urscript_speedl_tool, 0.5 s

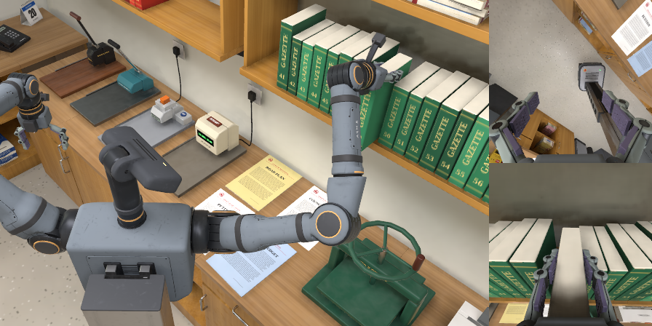R 381 652 1016, 66 34 67, 71 0 -70, 40. L -595 953 1038, 0 100 0, 100 0 0, 106. Camera 1526, 1 70 72, 100 -1 0

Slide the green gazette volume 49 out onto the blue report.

speedl(in_tool([-0.028, -0.002, -0.079, 0.00, 0.00, 0.00]), a=5) # right
rq_move(208) # right
speedl(in_tool([0.000, 0.000, 0.000, 0.00, 0.00, 0.00]), a=5) # left
rq_move(0) # left
